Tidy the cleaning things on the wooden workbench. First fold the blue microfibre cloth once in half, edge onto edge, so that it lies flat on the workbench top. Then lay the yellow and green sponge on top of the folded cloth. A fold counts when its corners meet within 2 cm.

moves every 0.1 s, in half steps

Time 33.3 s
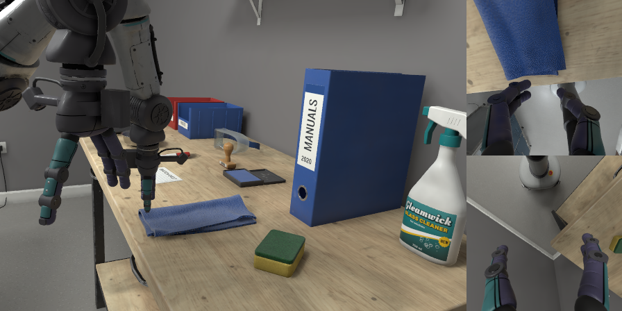C515 R465533332500600500532500595083t500450596i508549597m492549597e420472304 L463566411497599514518514403030t500521596i508479597m492479597e450473386

hold
hold
L512498495501494498500t500504500i500497500m500497500
L527498493499488496500t500502500i500499500m500499500
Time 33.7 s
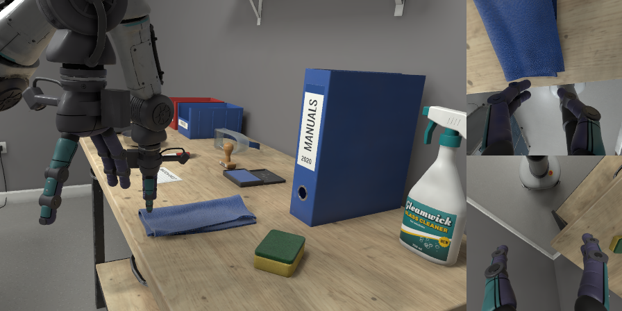C515 R465533332500600500532500595083t500450596i508549597m492549597e420472304 L465566410498599514520514403032t500522596i508478597m492479597e450473385

L547498487500482492500t500505500i500496500m500495500
L563498481501474490500t500501500i500499500m500499500
L574496476501470488500t500504500i500496500m500496500
L581496474501468488500t500501500i500498500m500499500
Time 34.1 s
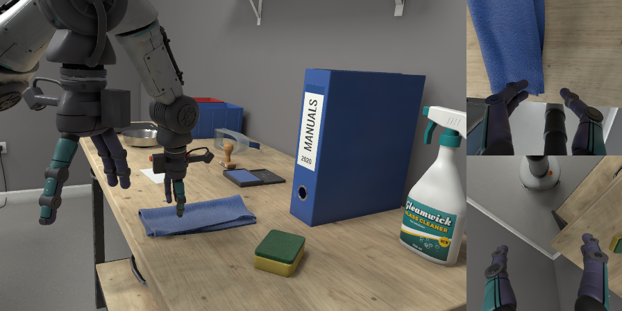C515 R465533332500600500532500595083t500450596i508549597m492549597e420472304 L479565406503599515539512409038t500525596i508476597m492476597e451479377

L583496474499466487500t500505500i500495500m500495500
L583496474500466485500t500501500i500498500m500498500
L583496474500466485500t500504500i500496500m500495500
L583496474502466486500t500501500i500499500m500498500
